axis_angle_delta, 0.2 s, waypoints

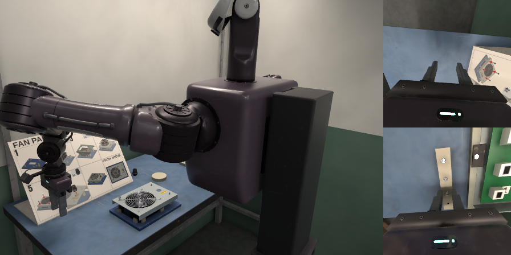R 388 -337 36, -1 0 -100, -1 -100 0, 22. L 534 268 82, 0 0 -100, 100 -1 0, 45. Base. Camera -313 646 622, 60 -75 -29, -77 -63 3

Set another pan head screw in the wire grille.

right position: 0.0 0.0 0.0; rotation: -0.86 -0.50 0.05 0.1; gripper: 0.0
left position: 0.0 0.0 0.0
base: 0.0 0.0 0.0
